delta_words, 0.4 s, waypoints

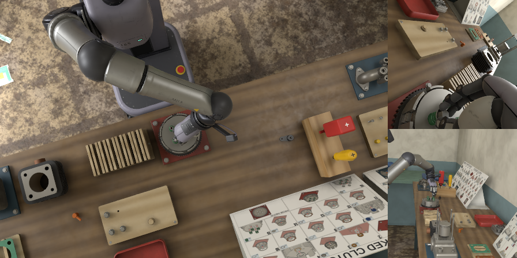R -18 1005 91, 1 100 0, -87 0 -49, 7, tips 12 28 104, 20 47 105, 6 49 106, -9 36 47. Base. Camera 1122, 0 99 11, 100 0 0

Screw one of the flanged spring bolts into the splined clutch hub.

R right 0 ccw 44 open 10t500495500i500505500m500505500r500499500 B500500500
